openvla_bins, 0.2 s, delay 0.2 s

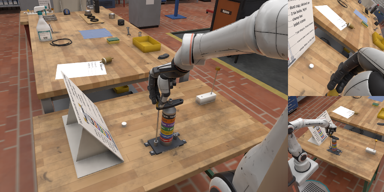R 59 21 829, -3 84 55, -43 -50 75, 14, tips 22 50 176, 34 82 177, 9 88 178, -14 61 79, -31 60 72. Base. Camera 725, 3 -84 -55

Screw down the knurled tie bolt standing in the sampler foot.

128 128 128 127 152 142 0 128 128 128 128 128 128 128 128 128 128 128 128 128 128 128 128 128 128
